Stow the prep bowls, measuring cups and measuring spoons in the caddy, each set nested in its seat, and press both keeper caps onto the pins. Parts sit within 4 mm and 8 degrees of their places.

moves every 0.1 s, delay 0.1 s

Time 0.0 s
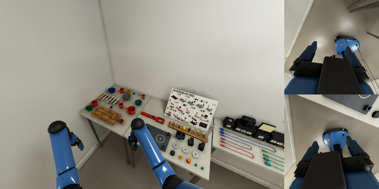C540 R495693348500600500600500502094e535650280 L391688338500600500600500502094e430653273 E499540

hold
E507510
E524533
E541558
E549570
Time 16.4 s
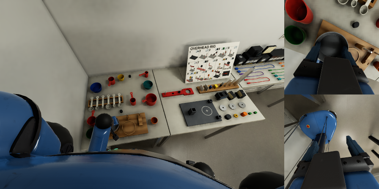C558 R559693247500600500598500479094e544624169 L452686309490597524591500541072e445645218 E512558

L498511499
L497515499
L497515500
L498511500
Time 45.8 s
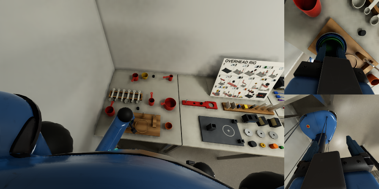C558 R559693247500600500598500479094e544624169 L474691319489597523592500540036e440652239 E512558

L500500500500500500490
hold
hold
hold
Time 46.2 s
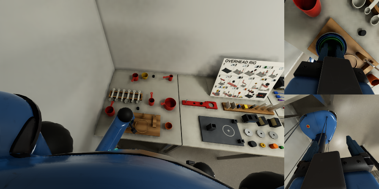C558 R559693247500600500598500479094e544624169 L474692319489597523592500540025e440652239 E512558

hold
hold
L500495500
L500489500
L499482502
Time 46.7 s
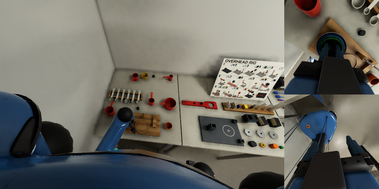C558 R559693247500600500598500479094e544624169 L474690319489597523592500540024e440652239 E512558

L498479507500500500486
L497482520500501500500
L496488533500503500500
L494493543499504500500
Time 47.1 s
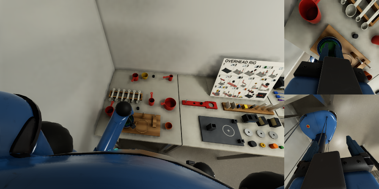C558 R559693247500600500598500479094e544624169 L473682326490597524592500539016e444653244 E512558

L493496549500504500500
L493499551501504500500
L493501551500504500500
L491502551500504500500
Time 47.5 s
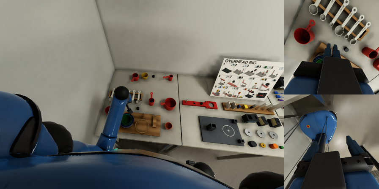C558 R559693246500600500598500479094e544624169 L470681347492597524594500533010e452655260 E512558

L491502550501504500500
L491502549501504500500
L491503549501504500500
L491505550501504500500
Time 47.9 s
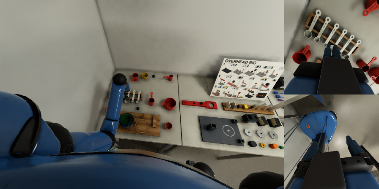C558 R559693247500600500598500479094e544624169 L466682369493597524596500527010e456652279 E512558

L492505550500504500500
L493505551500504500500
L493505551501504500500
L493504551501504500500
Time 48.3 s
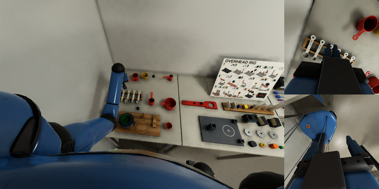C558 R559693247500600500598500479094e544624169 L462685392495597524598500521010e456645298 E512558

L493503548501504500500
L495502542501503500500
L498501534501502500500
L499501522501502500500
